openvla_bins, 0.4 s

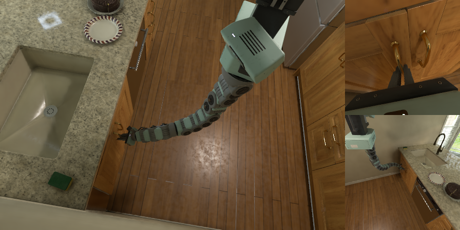R -361 155 1513, -78 12 62, 20 -88 42, 11. Base. Camera 2074, 8 -42 -91

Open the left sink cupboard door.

177 150 121 128 126 125 0 128 128 128
